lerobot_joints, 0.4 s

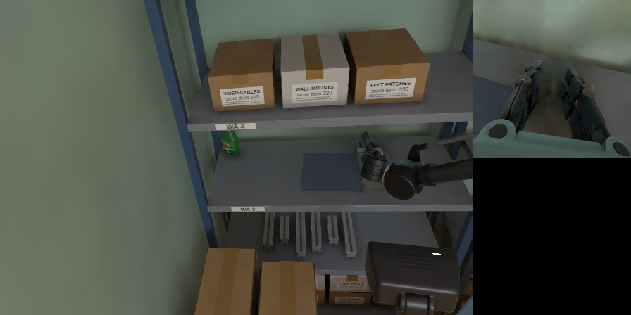R joints -99 15 128 -64 61 -106, 345 722 34, 70 61 -39, 67 -75 3, 39. Camera -683 70 958, 43 66 -62, 77 -62 -12
{"j1.pos": -98.9, "j2.pos": 14.6, "j3.pos": 127.5, "j4.pos": -64.5, "j5.pos": 60.6, "j6.pos": -105.6, "grip.pos": 32}

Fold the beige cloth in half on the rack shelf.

{"j1.pos": -98.9, "j2.pos": 15.0, "j3.pos": 128.4, "j4.pos": -64.4, "j5.pos": 60.6, "j6.pos": -105.7, "grip.pos": 32}
